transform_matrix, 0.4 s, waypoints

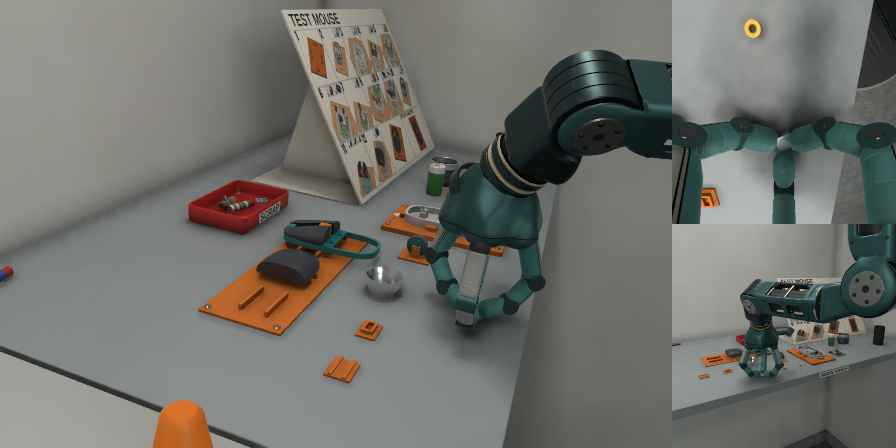R 319 -135 4, 1 0 -100, -32 95 0, 13, tips 0 -15 136, 12 7 137, -13 7 137. Base. Camera 633 317 307, -31 -87 -38, -95 30 8
matrix: -0.947 -0.322 0.008 0.319 -0.322 0.947 0.000 -0.135 -0.008 -0.002 -1.000 0.004; gripper: 0.013; thumb: 0.000 -0.015 0.136; index: 0.012 0.007 0.137; middle: -0.013 0.007 0.137
base: 0.000 0.000 0.000

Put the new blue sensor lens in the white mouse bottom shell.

matrix: -0.947 -0.322 0.008 0.319 -0.322 0.947 0.000 -0.135 -0.007 -0.002 -1.000 0.017; gripper: 0.000; thumb: 0.000 -0.012 0.134; index: 0.007 0.004 0.133; middle: -0.008 0.004 0.133
